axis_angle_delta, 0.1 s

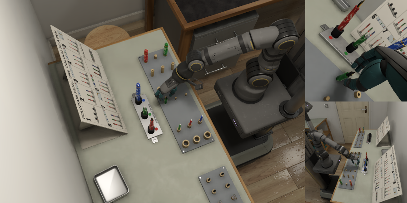R 457 -52 917, 2 0 -100, 100 1 2, 28, tips 13 19 105, 17 60 105, 3 60 105. Base. Camera 776 476 2148, -19 -39 -90, -92 38 3

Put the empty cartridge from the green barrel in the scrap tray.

position: 0.0 0.0 0.1; gripper: 2.8; thumb: 0.0 -0.1 0.0; index: 0.0 0.1 0.0; middle: 0.0 0.0 0.0
base: 0.0 0.0 0.0
